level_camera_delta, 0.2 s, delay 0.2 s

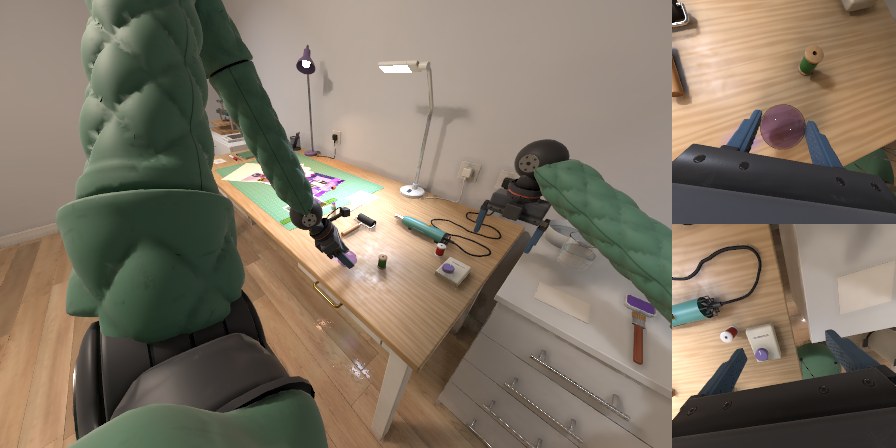R 444 370 481, 0 100 0, 66 0 -75, 110. L 33 484 532, 55 83 9, 16 0 -99, 60. Camera 524, 0 56 83, 100 1 0

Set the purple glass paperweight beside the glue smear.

R499499499500500500500 L498518498500500500490
